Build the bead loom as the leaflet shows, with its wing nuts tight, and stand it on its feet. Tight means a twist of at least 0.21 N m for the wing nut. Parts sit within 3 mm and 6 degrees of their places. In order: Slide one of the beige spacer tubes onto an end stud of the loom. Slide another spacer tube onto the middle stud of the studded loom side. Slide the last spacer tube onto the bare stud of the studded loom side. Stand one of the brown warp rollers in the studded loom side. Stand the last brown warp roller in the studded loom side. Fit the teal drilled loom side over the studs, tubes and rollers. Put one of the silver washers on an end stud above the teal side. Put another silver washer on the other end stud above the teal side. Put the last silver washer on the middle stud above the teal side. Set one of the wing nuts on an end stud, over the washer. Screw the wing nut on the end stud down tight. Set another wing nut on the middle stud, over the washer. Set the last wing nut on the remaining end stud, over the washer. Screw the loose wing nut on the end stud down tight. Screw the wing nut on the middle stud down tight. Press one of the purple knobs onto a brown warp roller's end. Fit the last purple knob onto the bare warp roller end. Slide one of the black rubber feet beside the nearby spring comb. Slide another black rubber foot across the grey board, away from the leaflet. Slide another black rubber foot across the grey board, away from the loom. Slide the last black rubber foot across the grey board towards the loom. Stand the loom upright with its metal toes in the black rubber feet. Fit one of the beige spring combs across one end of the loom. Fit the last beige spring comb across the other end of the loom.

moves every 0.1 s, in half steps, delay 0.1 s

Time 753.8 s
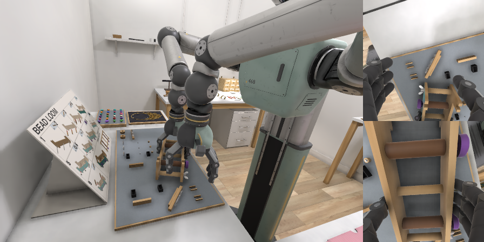C522 R500593410499600500600501499096t500438645i523552647m500552647r477551647e485482471 L513573352500600500400500503097t500558645i523443647m500443647r477443646e568470312

Rt500531499i500487500m500487500r500487500
hold
hold
hold
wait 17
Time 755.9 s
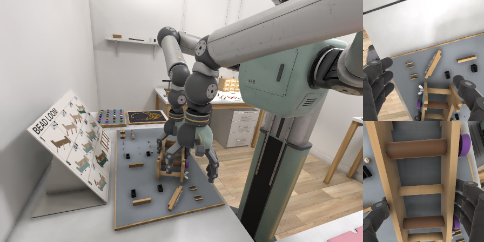C522 R500593410500600500600500499094t500441645i523553647m500552646r477552646e485482471 L513573352500600500400500503097t500558645i523443647m500443647r477443646e568470312

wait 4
R502494502
R502490502
R502484500
R502480500
R502478500
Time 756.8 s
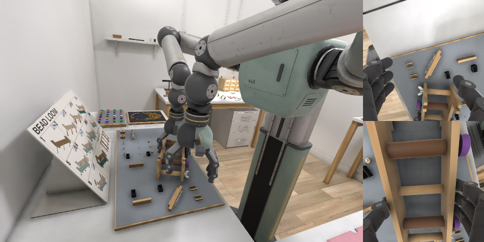C522 R500592410500600500600500499094t500441645i523553647m500553646r477552646e485482471 L513573352500600500400500503097t500558645i523443647m500443647r477443646e568470312

R500476500
R500476502
R500478502
R502486502
